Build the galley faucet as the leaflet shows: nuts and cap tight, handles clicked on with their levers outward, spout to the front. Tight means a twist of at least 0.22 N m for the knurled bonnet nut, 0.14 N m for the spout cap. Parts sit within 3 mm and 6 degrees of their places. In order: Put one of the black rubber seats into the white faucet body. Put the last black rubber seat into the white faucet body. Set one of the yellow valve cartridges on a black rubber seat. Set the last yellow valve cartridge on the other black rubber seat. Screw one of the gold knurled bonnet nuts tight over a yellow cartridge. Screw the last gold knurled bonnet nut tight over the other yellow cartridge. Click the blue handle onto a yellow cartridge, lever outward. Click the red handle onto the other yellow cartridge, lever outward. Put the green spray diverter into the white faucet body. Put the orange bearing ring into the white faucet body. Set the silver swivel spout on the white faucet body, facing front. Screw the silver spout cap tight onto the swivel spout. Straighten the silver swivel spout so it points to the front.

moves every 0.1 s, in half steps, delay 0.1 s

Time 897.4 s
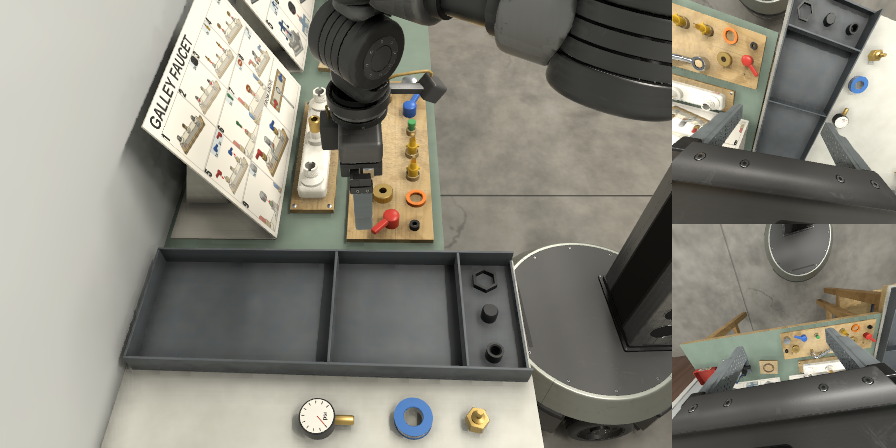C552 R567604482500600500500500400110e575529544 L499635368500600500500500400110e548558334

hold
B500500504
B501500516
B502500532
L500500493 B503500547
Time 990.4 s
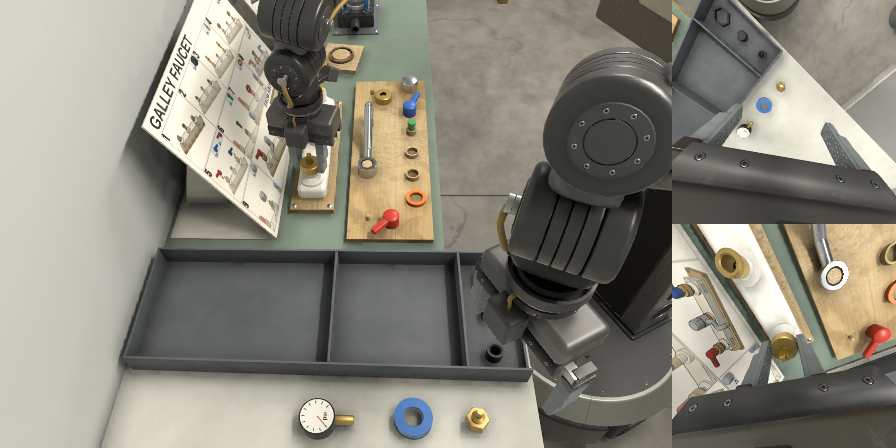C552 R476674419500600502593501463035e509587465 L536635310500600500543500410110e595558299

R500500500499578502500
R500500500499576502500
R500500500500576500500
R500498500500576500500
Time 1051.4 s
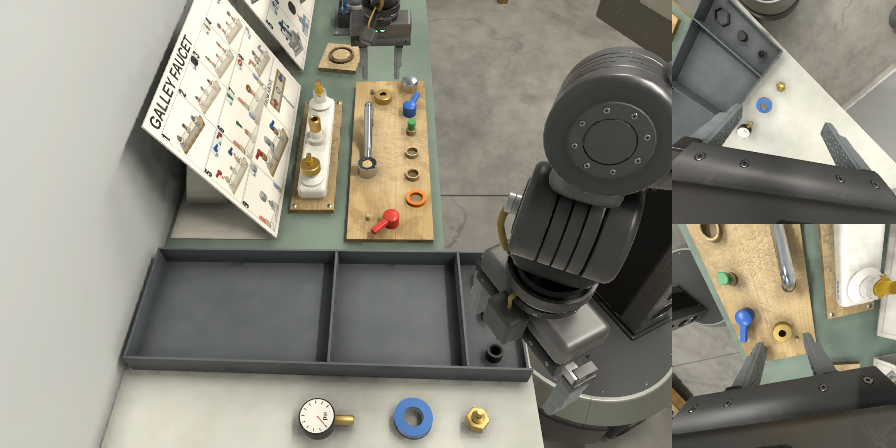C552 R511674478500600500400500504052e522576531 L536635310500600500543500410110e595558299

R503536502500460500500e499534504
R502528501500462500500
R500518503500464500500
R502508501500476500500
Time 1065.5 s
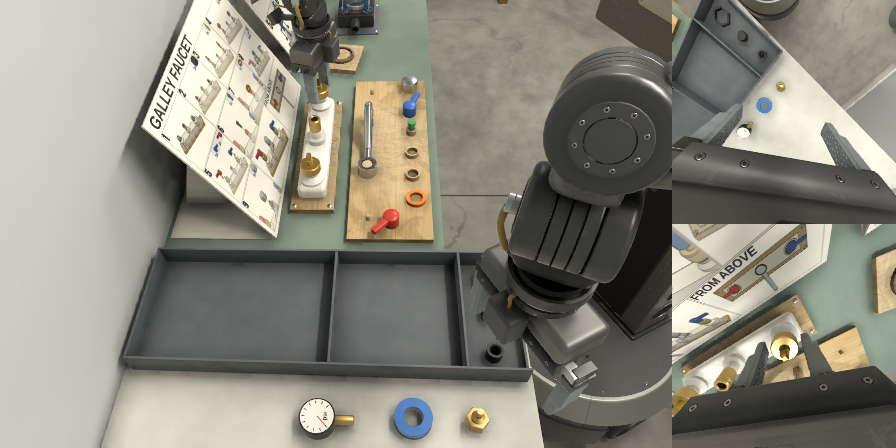C552 R479674469500600500528500596046e513576512 L536635310500600500543500410110e595558299

R500498500500390500500e499506504
R500500500500390500500
R500500500500388500500
R500500500499390502500e502500504
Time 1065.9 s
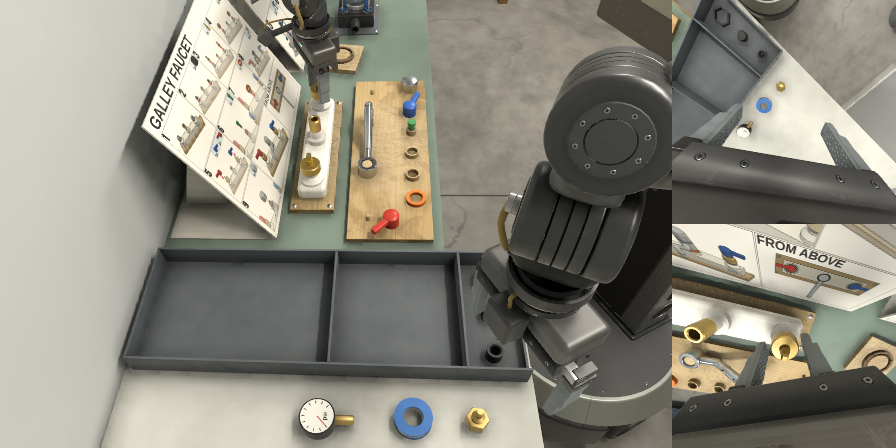C552 R479674469500600500452500588046e513576512 L536635310500600500543500410110e595558299

R500498500500390500500
R502500501500392500500
R500498500500392500500e500506503
R500500500500392500500
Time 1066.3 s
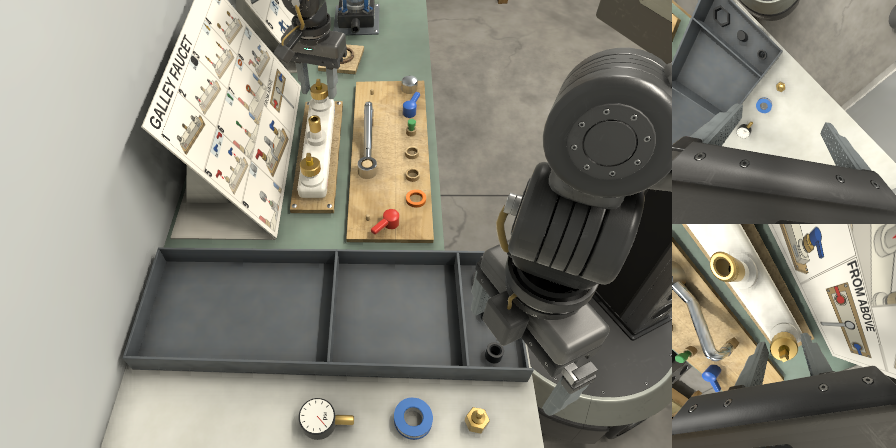C552 R479674469500600500404500527046e513575511 L536635310500600500543500410110e595558299

R500500500500394500500
R501500498500412500500
R503500500500436500500
R500498500500464500500
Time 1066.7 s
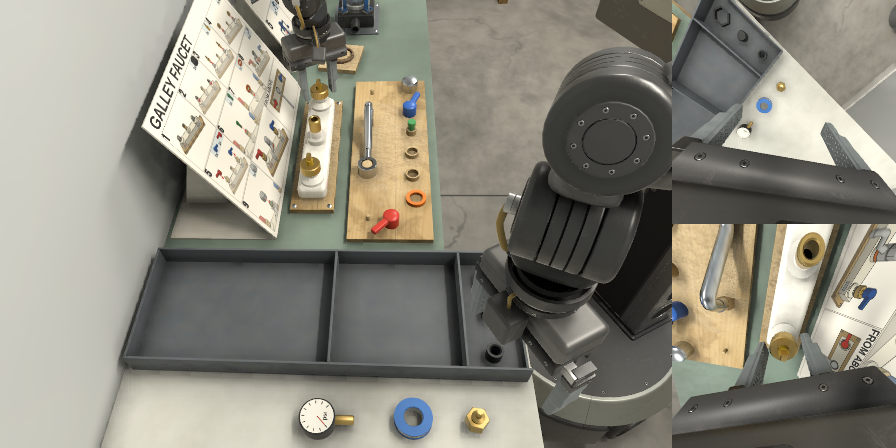C552 R479674469500600500410500456046e513575511 L536635310500600500543500410110e595558299

hold
hold
hold
R500500500500500500497
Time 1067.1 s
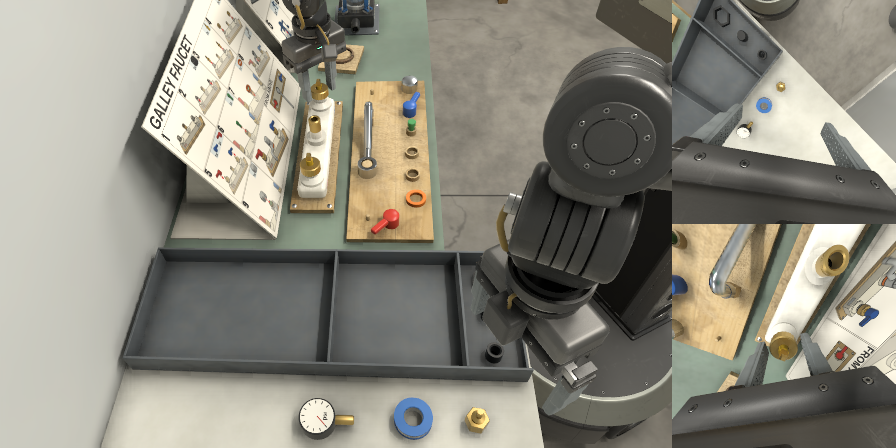C552 R479674469500600500418500442046e513574511 L536635310500600500543500410110e595558299

R501500498500500500497
R503500500500500500497
R502500501
R499500502500500500497
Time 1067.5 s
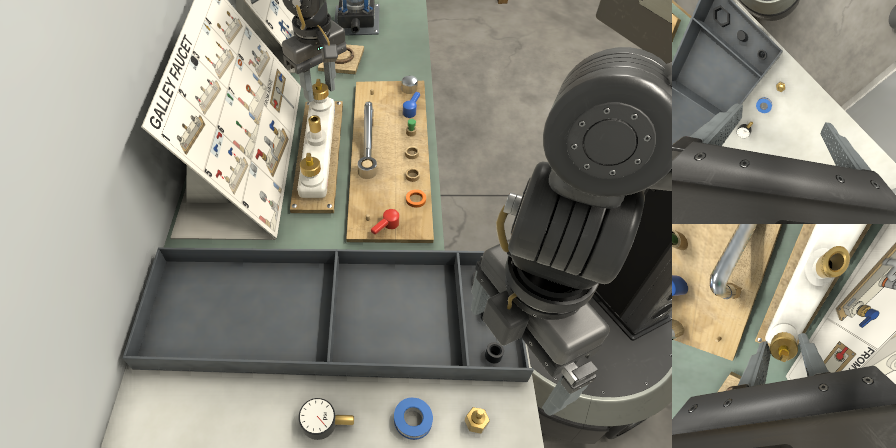C552 R480674469500600500418500442041e513575511 L536635310500600500543500410110e595558299

hold
R500500500500500500497
hold
R501500498500500500497
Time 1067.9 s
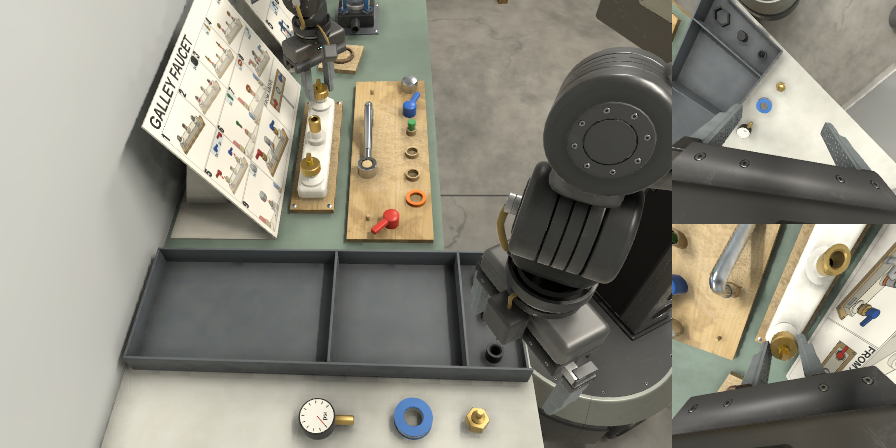C552 R479674469500600500418500442036e513575511 L536635310500600500543500410110e595558299

hold
R501500498500500500497
R501500498500500500497
R501500498500500500497
R501500498500500500497
R501500498500500500497
R501500498500500500497
R501500498500510500497
R501500498500526500497
R501502498500546500500
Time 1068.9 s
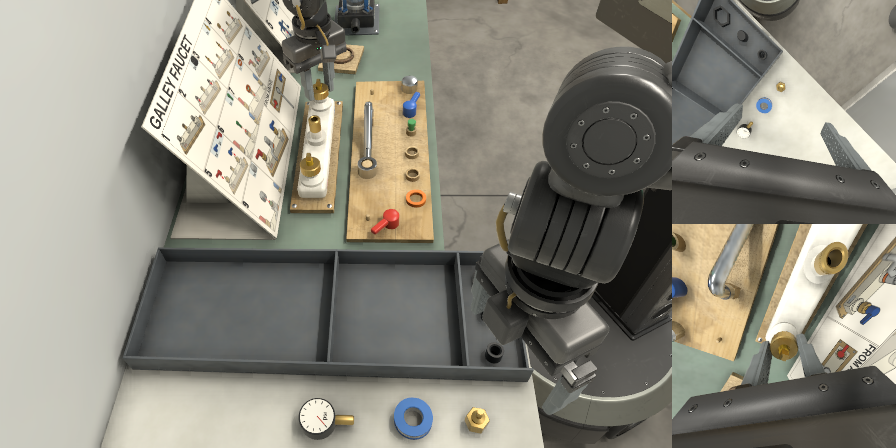C552 R479674469500600500416500446036e513575511 L536635310500600500543500410110e595558299

R501502498500566500500
R501502498498578499500
R501500498498584499500
R501500498500584500500
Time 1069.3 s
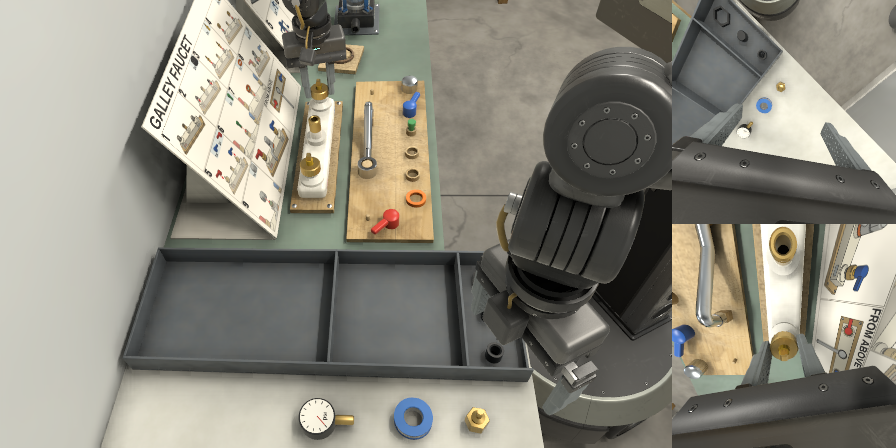C552 R479674469500600500400500491036e513577512 L536635310500600500543500410110e595558299

R501502498500584500500
R501502498500584500500
R501500498500586500497
R501500498500584500497
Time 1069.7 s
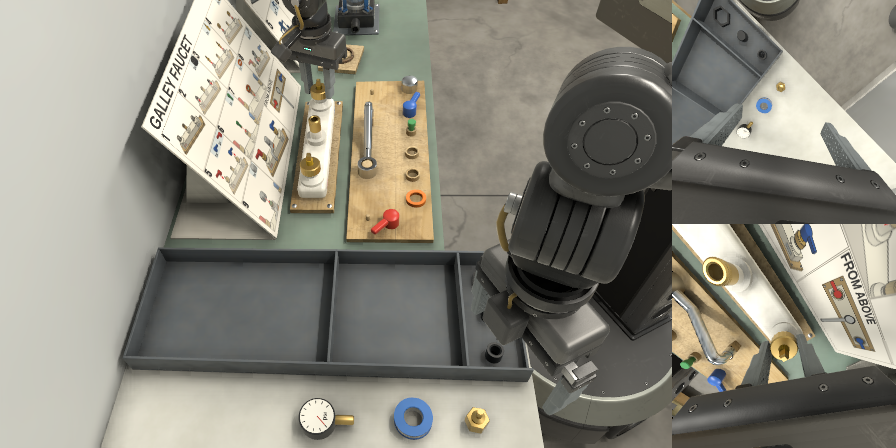C552 R479674469500600500413500550036e513580513 L536635310500600500543500410110e595558299

R501502498500584500497
R501502498500584500497
R501500498500584500500
R501500498500584500497
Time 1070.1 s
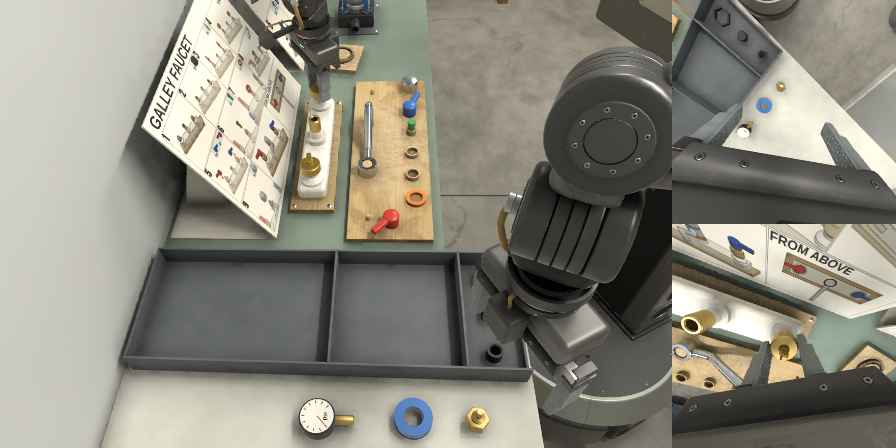C552 R479674469500600500457500590036e513583514 L536635310500600500543500410110e595558299

R501502498500584500497
R501502498499584502497
R501500498500586500497
R501500498500584500500
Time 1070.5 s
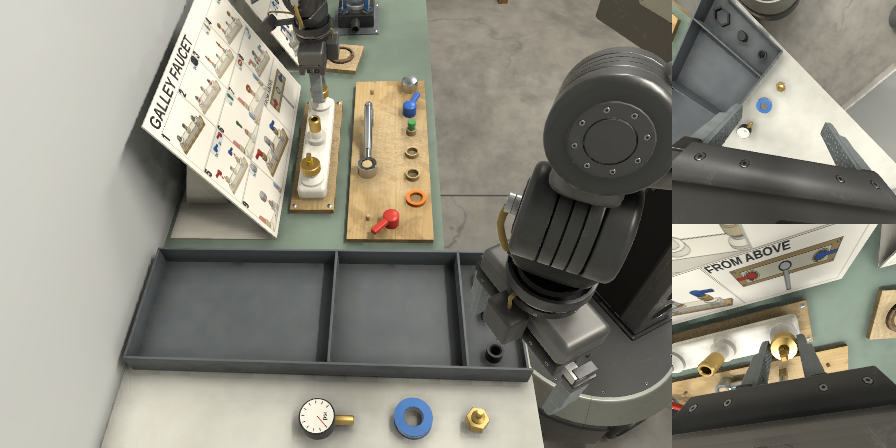C552 R479674469499600500516500599036e513586515 L536635310500600500543500410110e595558299

R501502498500584500500
R501502498500586500500
R501502498498586499497
R501500498498584499497
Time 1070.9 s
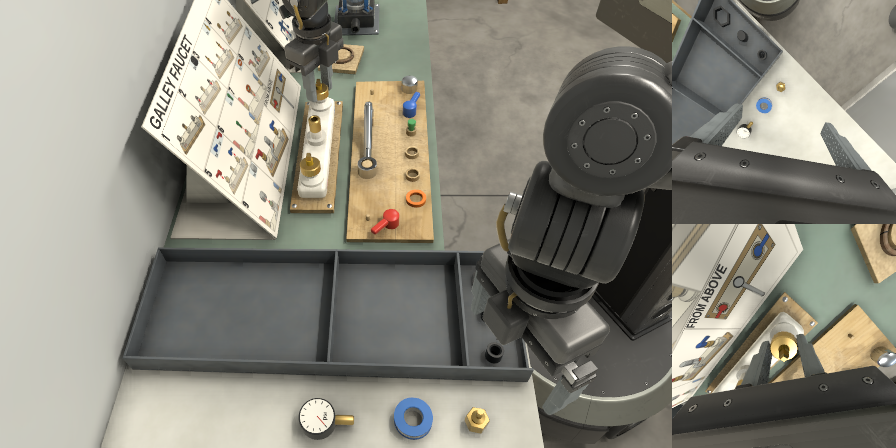C552 R479674469500600500570500572036e513588515 L536635310500600500543500410110e595558299

R501500498500582500500
R501502498500584500497
R501502498500584500497
R501502498500584500497
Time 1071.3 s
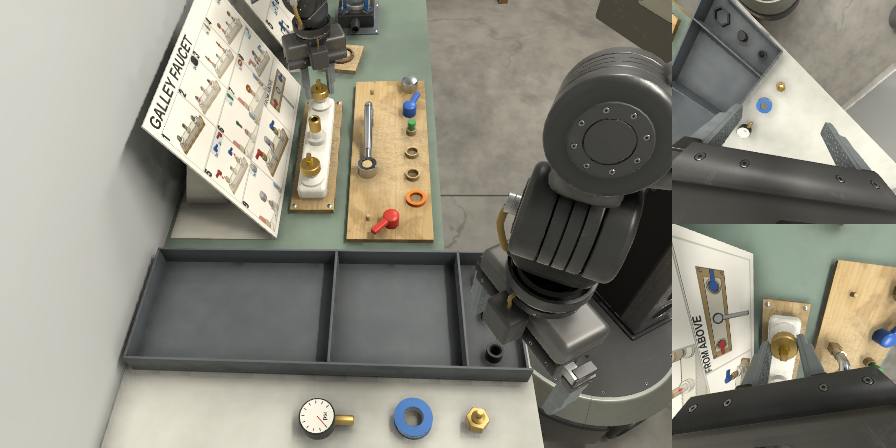C552 R479674469500600500598500519036e514591516 L536635310500600500543500410110e595558299

R501500498500584500500
R501502498500584500497
R501502498498584499497
R501502498498584499497
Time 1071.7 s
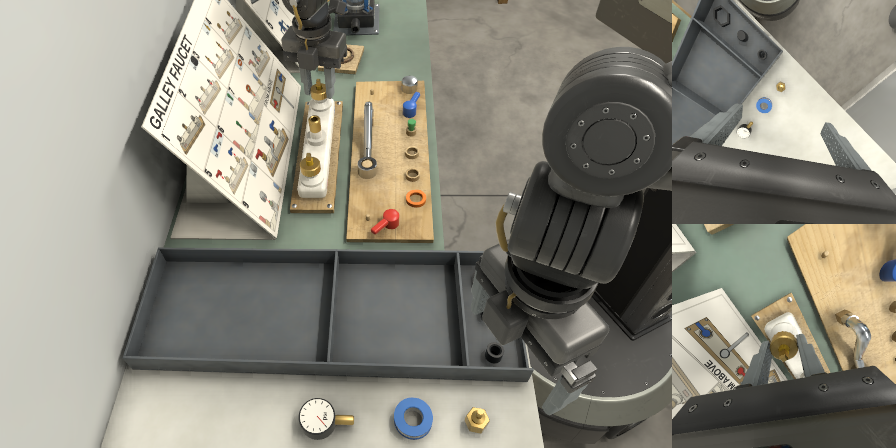C552 R479674469500600500592500460036e514593516 L536635310500600500543500410110e595558299

R501500498500584500500
R501500498500584500497
R501502498500584500497
R501502498498574499497
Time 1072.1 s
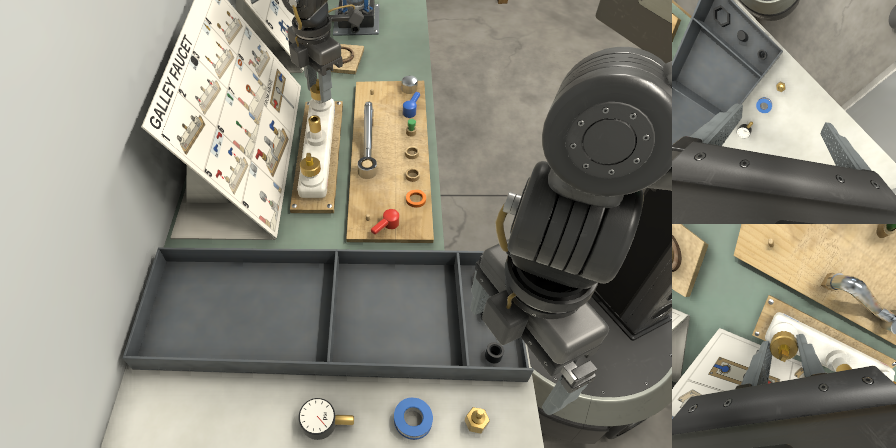C552 R479674469500600500553500415036e514594516 L536635310500600500543500410110e595558299

R501502498498558499497
R501500498500538500500
R501500498500518500497
R501500498500504500497
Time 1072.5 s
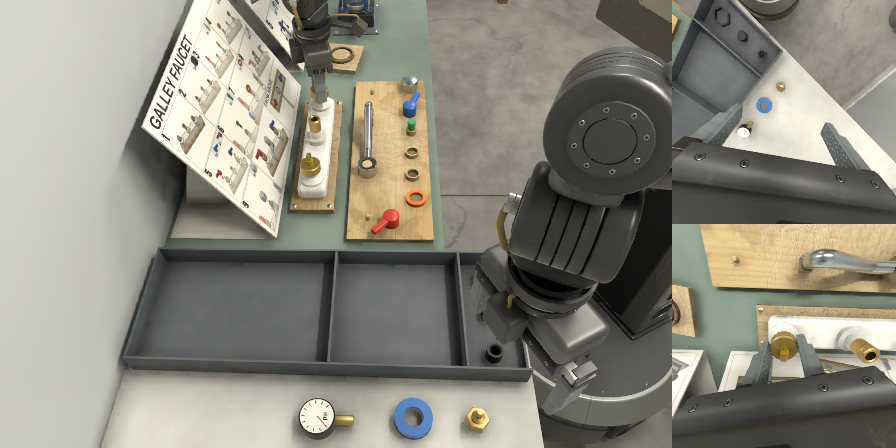C552 R479674469500600500518500402036e514594516 L536635310500600500543500410110e595558299

R501500498500500500497
R501500498498500499497
R501500498498500499497
hold
R501500498500494500514e500490500
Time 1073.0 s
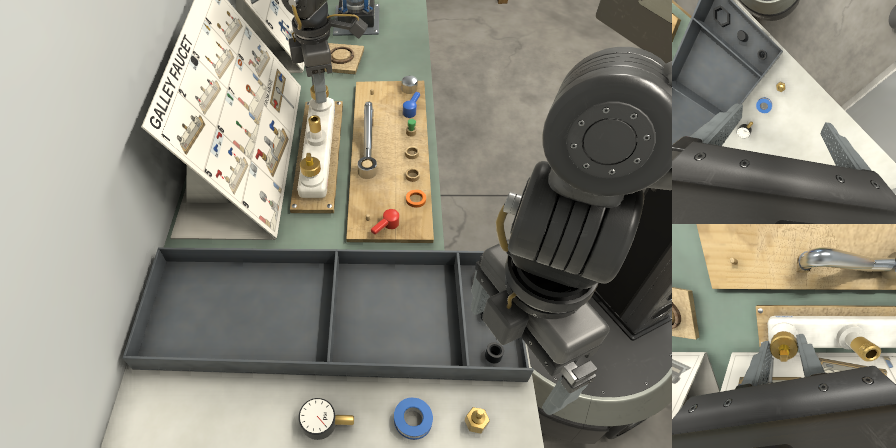C552 R479674469500600500517500401036e514594516 L536635310500600500543500410110e595558299

R501500498500476500511e500478500
R501500498500454500500e495466496
R500498500500426500500e498450493
R500498500500402500500e496444492
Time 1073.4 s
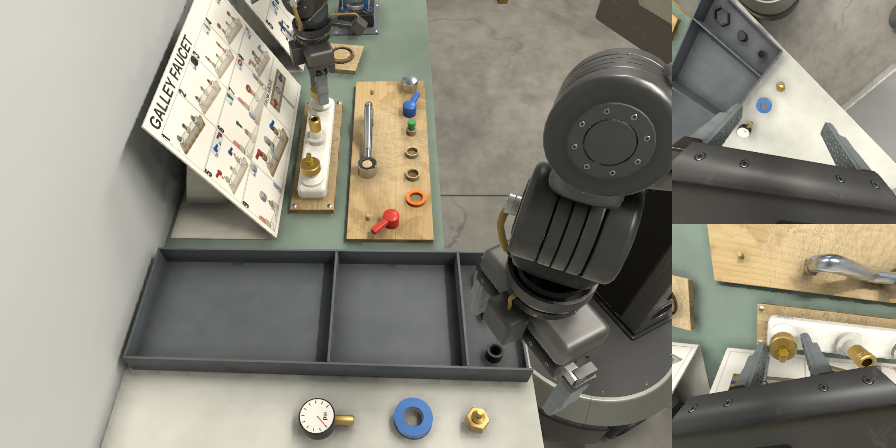C552 R480675469500600500533500406047e514590515 L536635310500600500543500410110e595559299

R500498500500392500500
R502500501500392500500e499476494
R500502503500390500500
R500500500500390500500
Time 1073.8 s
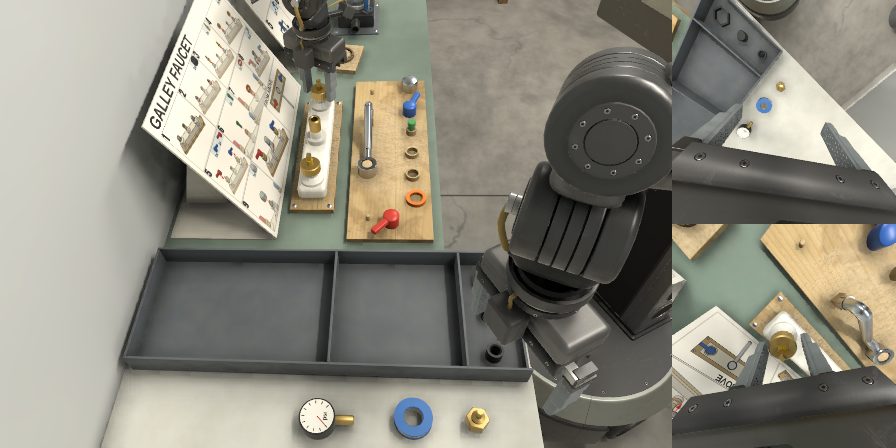C552 R480674469500600500588500452047e513582514 L536635310500600500543500410110e595558299

R500500500500390500500
R500498500500392500500
R500498500500390500500
R500498497500390500500
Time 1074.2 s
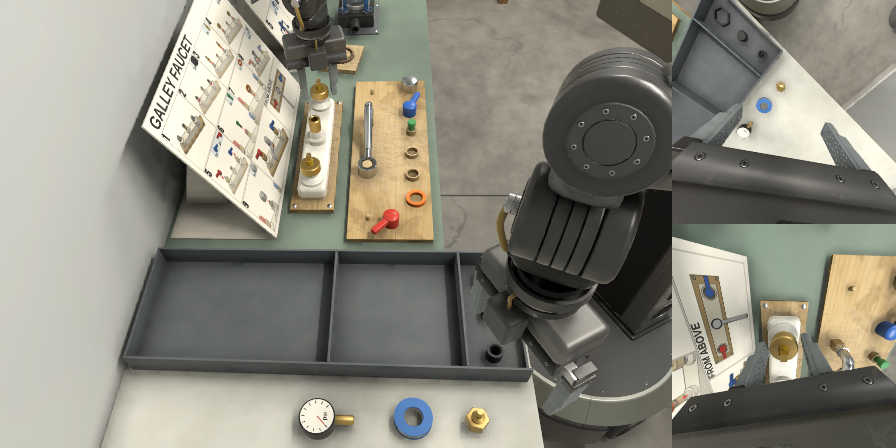C552 R479675469500600500596500529047e513580513 L536635310500600500543500410110e595558299

R500500500500390500500e501482496
R500500500500390500500
R500500500500390500500e500494500
R500498500500390500500
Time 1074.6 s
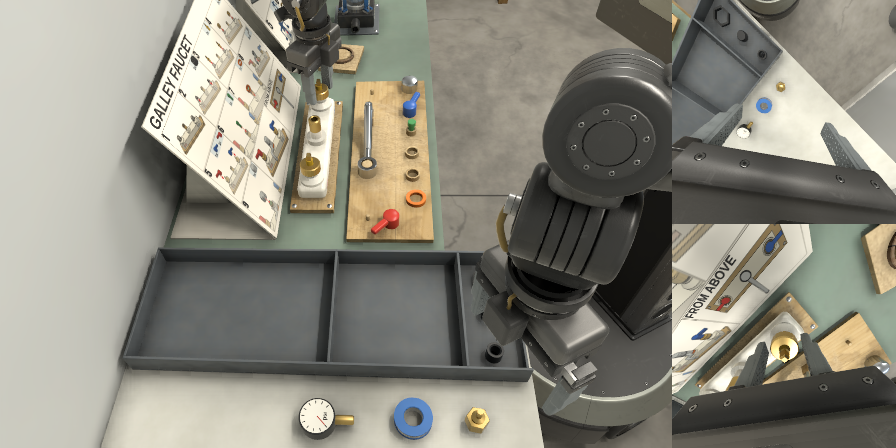C552 R479675469500600500546500589047e513577512 L536635310500600500543500410110e595558299

R502500501500390500500
R500500500500390500500e500504503
R500500500500390500500
R502502501500390500500
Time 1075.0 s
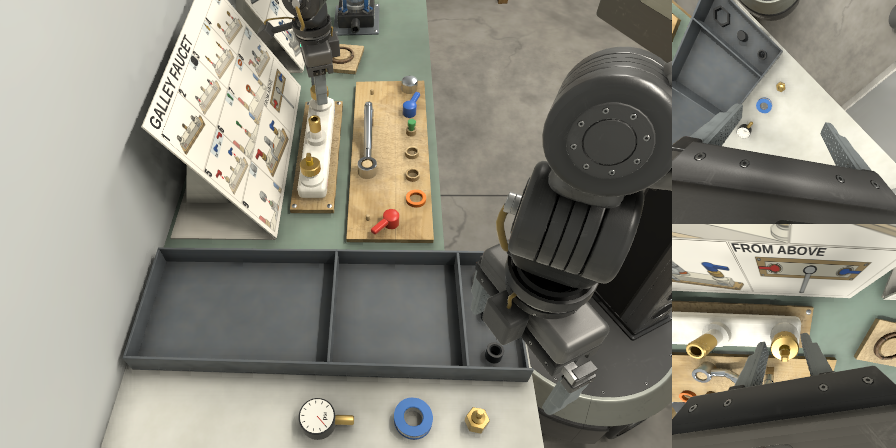C552 R479674469500600500470500595047e513576511 L536635310500600500543500410110e595558299

R500500500500390500500e502500504
R500498500500390500500
R500498500500392500500
R501498498498390499500e500502503
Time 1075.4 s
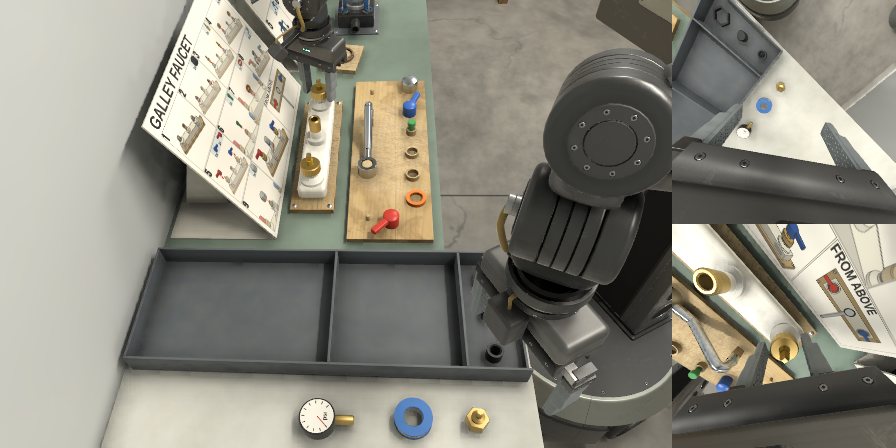C552 R479675469500600500411500545047e513577512 L536635310500600500543500410110e595559299

R500500500500392500500
R499500502500394500500
R500500500500412500500
R501500498500434500500
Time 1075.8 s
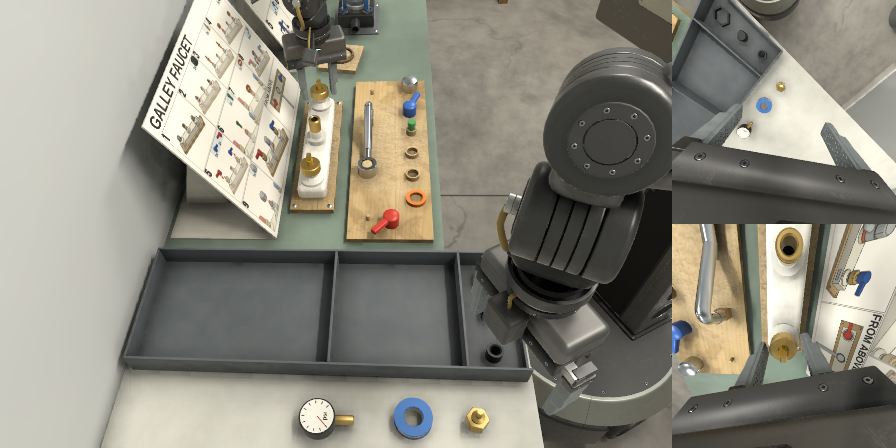C552 R479674469500600500405500470047e513576511 L536635310500600500543500410110e595558299

R501500498500464500500
hold
hold
hold
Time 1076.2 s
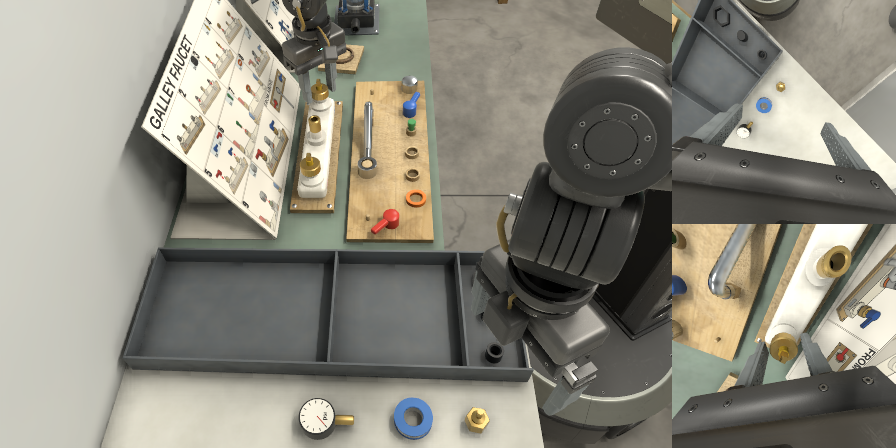C552 R480674469500600500419500442047e513575511 L536635310500600500543500410110e595558299

R500500500500500500497
R500500500500500500497
hold
R502500501500500500497
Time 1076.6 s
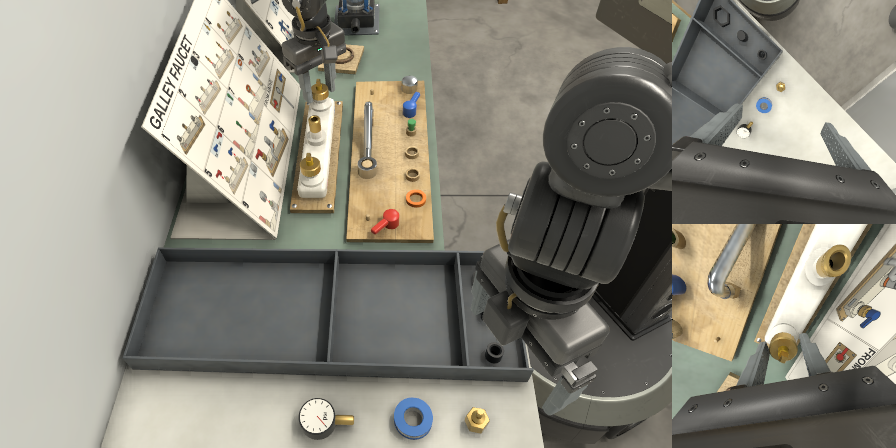C552 R479675469500600500419500442044e513575511 L536635310500600500543500410110e595558299

hold
R500498500500500500497
hold
R500500500500500500497
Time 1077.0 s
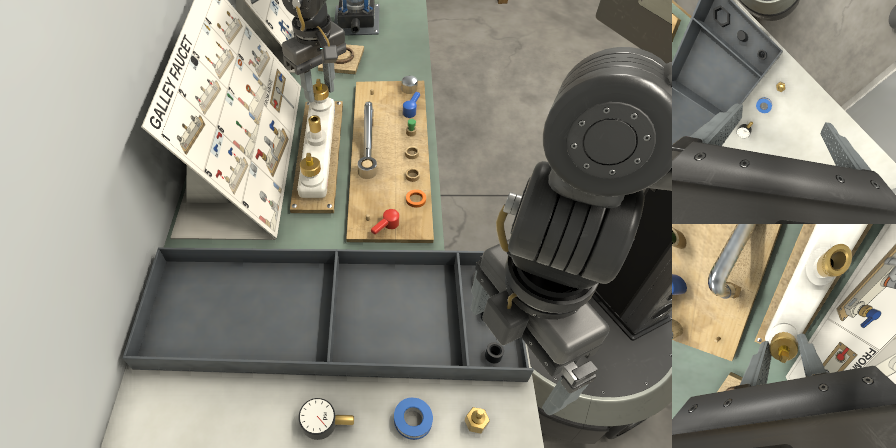C552 R479674469500600500419500442038e513575511 L536635310500600500543500410110e595558299

R500500500
R500500500500500500497
hold
R500500500500500500497
R500500500500500500497
R500500500500500500497
R498500499500500500497
R498500499500500500497
R498500499500500500497
R500500500500504500497
R500500500500518500497
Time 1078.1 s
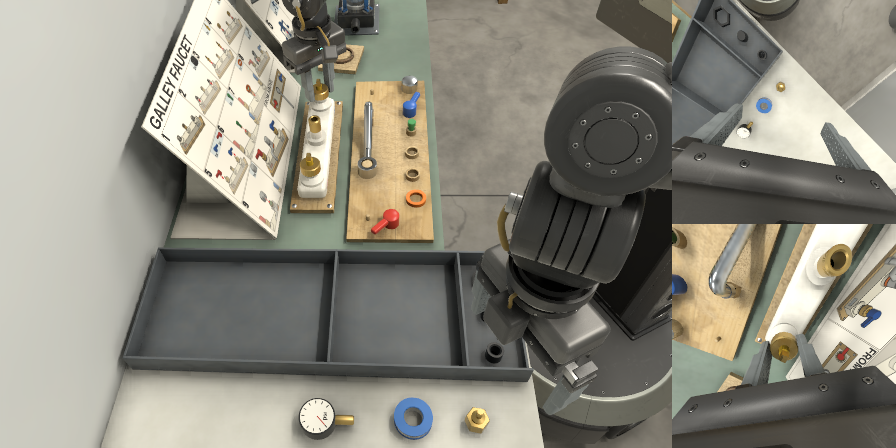C552 R480674469500600500419500442036e513575511 L536635310500600500543500410110e595558299

R500502500500536500497
R500502500500556500500
R500504500500574500497
R500502500500584500497
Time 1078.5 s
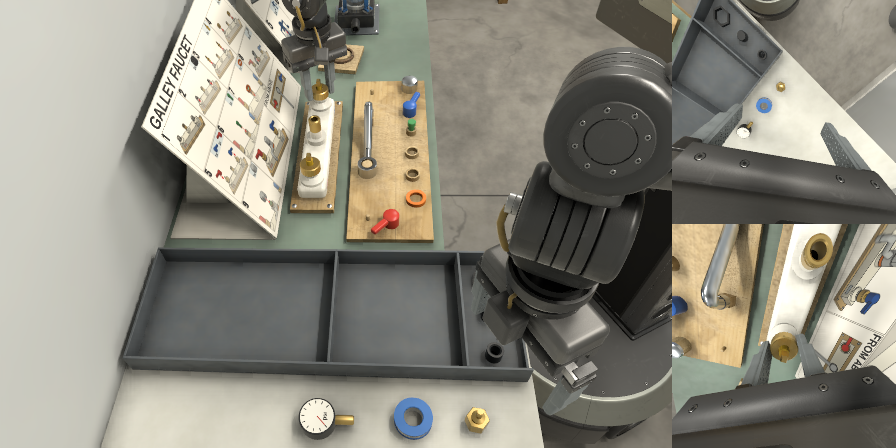C552 R480674469500600500407500463036e513576511 L536635310500600500543500410110e595558299

R500502500500584500500
R500502500500584500500
R500502500500584500497
R500502500500586500497
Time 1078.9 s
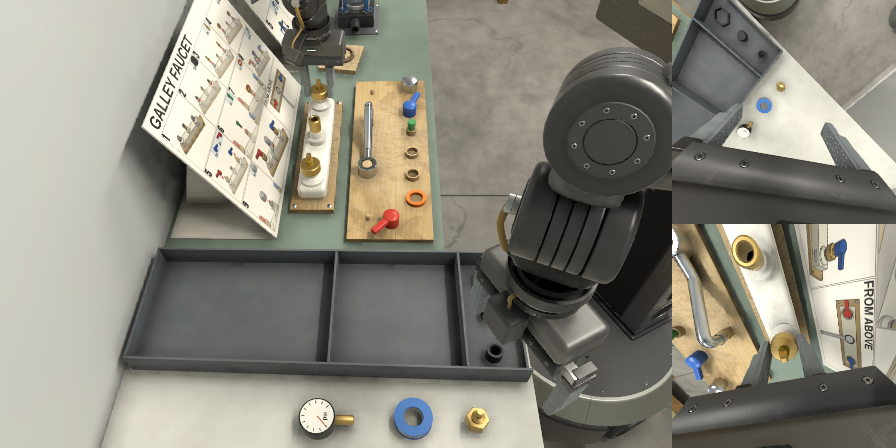C552 R479675469500600500402500521036e513579513 L536635310500600500543500410110e595558299

R500502500500586500500
R501502498500584500497
R501502498500584500497
R501502498500584500500
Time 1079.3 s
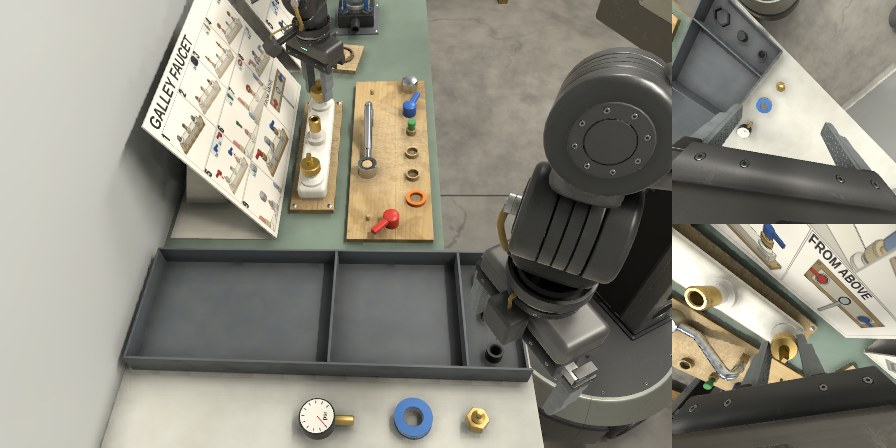C552 R479675469500600500432500574036e513582514 L536635310500600500543500410110e595558299

R501502498500584500500
R501500498500584500500
R501500498500584500500
R501502498500584500500
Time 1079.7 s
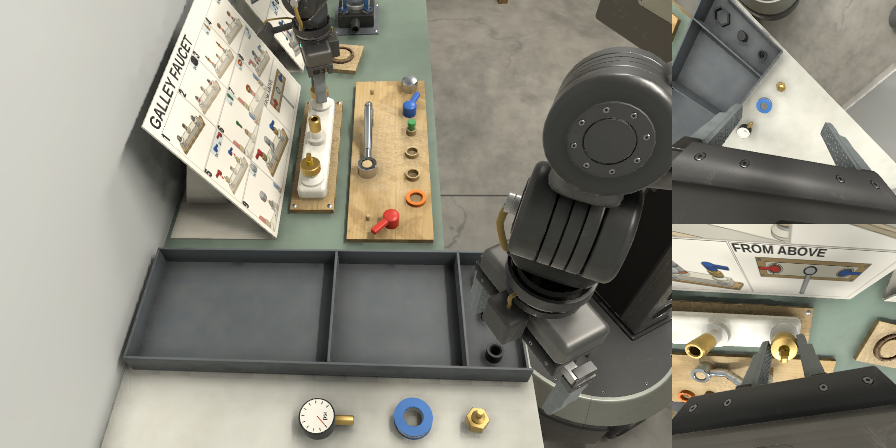C552 R479675469500600500486500599036e513585514 L536635310500600500543500410110e595558299

R501502498500584500500
R501502498500586500500
R501500498500584500500
R501502498498584499500
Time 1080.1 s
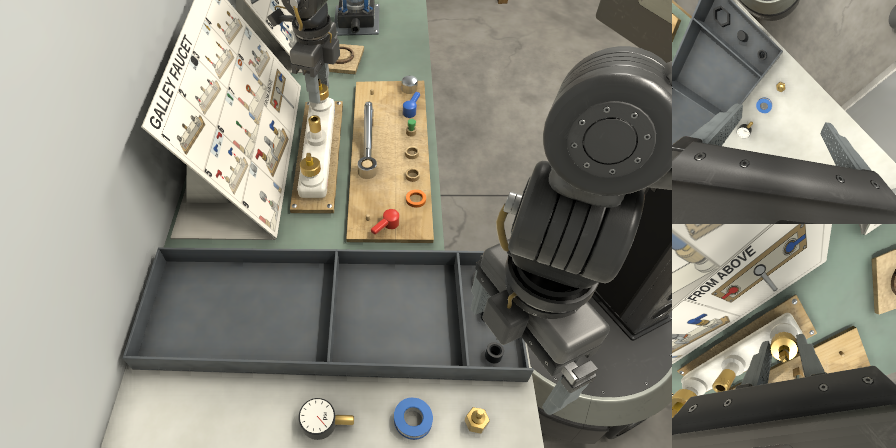C552 R479675469500600500545500589036e513587515 L536635310500600500543500410110e595558299

R501502498498584499500
R501500498500584500500
R501502498500584500500
R500502497500582500500
